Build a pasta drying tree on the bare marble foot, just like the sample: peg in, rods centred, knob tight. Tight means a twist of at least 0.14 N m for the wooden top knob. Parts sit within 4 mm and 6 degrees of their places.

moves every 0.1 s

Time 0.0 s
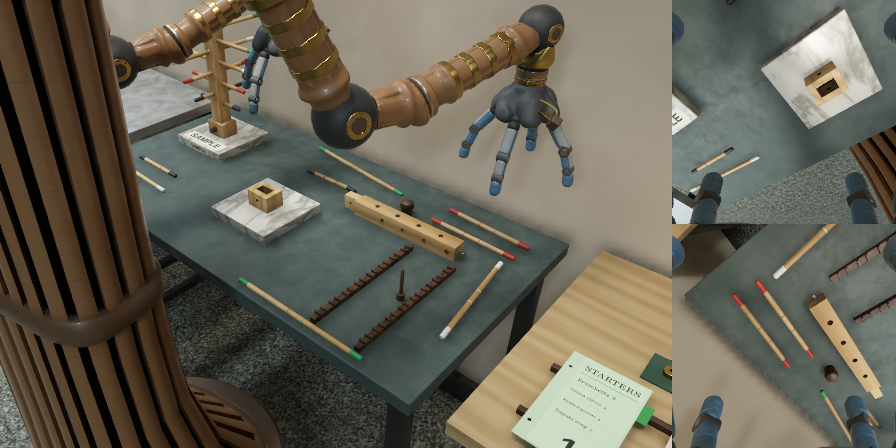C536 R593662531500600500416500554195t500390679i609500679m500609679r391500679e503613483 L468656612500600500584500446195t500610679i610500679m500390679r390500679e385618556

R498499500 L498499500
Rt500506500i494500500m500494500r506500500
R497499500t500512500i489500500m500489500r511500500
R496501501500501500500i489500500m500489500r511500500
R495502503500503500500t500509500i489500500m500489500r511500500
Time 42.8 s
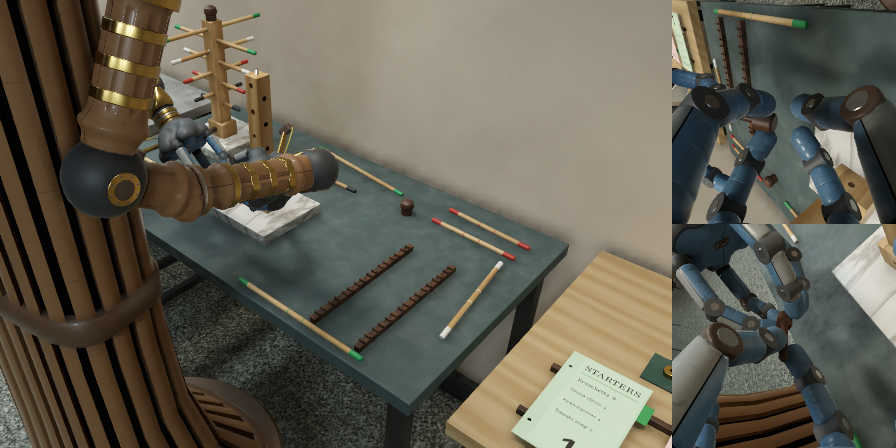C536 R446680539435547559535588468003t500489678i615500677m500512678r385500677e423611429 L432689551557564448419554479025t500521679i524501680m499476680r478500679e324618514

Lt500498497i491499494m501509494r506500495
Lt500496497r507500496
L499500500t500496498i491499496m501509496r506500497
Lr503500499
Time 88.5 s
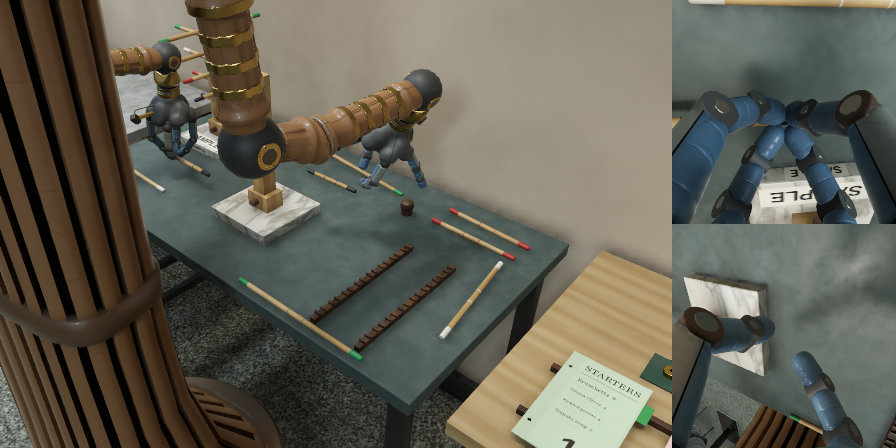C536 R518688568463587534497535406030t500475679i646500658m500525679r356500660e465623476 L387715643494600506400494497008t500514676i514503676m498486676r486498676e328617562

hold
L500499499
hold
Rt500499500m500501500
Rt500488504i495500504m500512504r501500501
Rt500460508i484500512m500540508r513500509
Rt500442506i472500518m500567504r526500516
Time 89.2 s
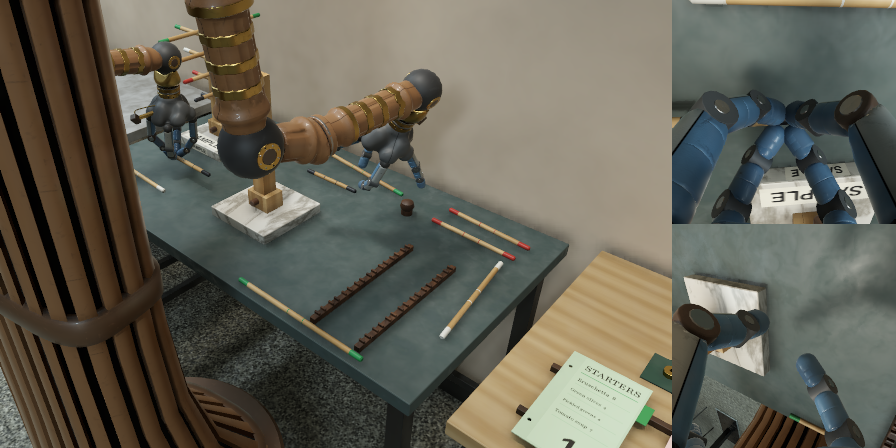C536 R518688568463587534497535406055t500462683i641500662m500536683r359500662e465623476 L388715643494600506400494497008t500514676i514503676m498486676r486498676e328617562

Rt500438499i469500517m500570497r530500516
Rt500451492m500552492r522500511
Rt500470492r512500505
hold
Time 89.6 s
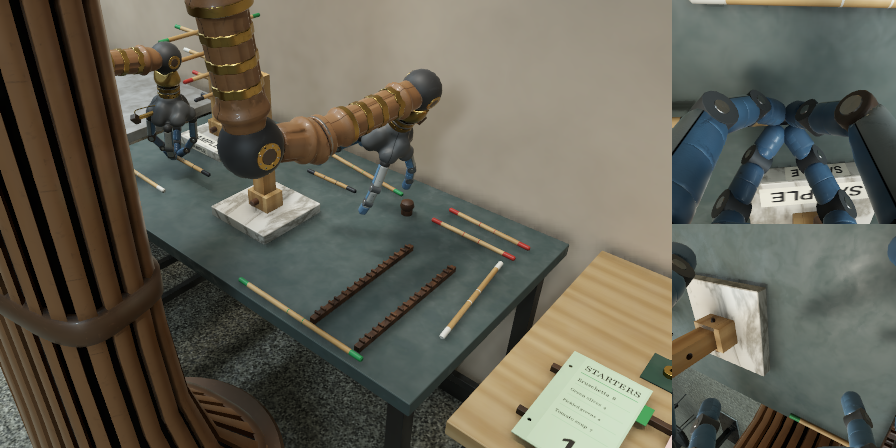C536 R518688568463587534497535406192t500395680i611500678m500606680r388500678e465623476 L388715643494600506400494497008t500514676i514503676m498486676r486498676e328617562

hold
hold
R500500500t500507500i496500500m500498499r503500500 L501498498
R500500502499500499500t500514500i491500500m500492499r508500500 L502497497
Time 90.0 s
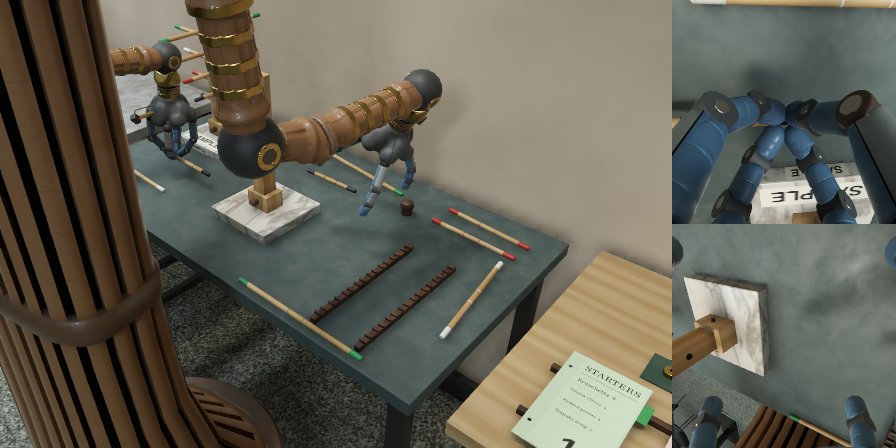C536 R518688568463587534497535406195t500391679i609500679m500609679r391500679e465623476 L388714643494600506400494497008t500514676i514503676m498486676r486498676e328617562

R499499506i487500500m500489500r512500500 L503496496
R499499510499500498500t500509500i488500500m500488500r511500500 L504495494
R500499514498500497500t500505500i488500500m500488500r511500500 L505494492
R499500517497500496500t500505500i488500500m500488500r511500500 L506492492
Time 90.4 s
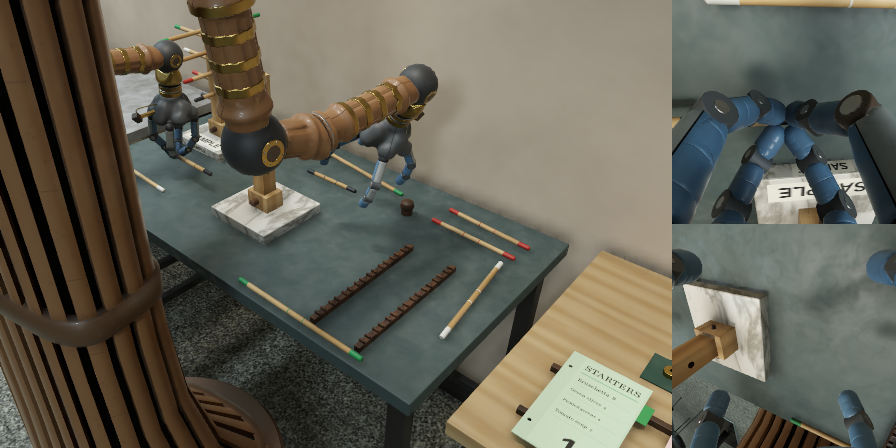C536 R518688573466588532498533406170t500405679i594500679m500595679r405500679e467623479 L390713641494600506400494497008t500514676i514503676m498486676r486498676e327617561

R499501518497500496500t500504500i488500500m500488500r511500500 L508490492
R499501519497500496500t500505500i488500500m500488500r511500500 L509490491
R499501518497500496500t500507500i488500500m500488500r511500500 L510490491
R499501517496500496500t500508500i488500500m500488500r511500500 L510491490
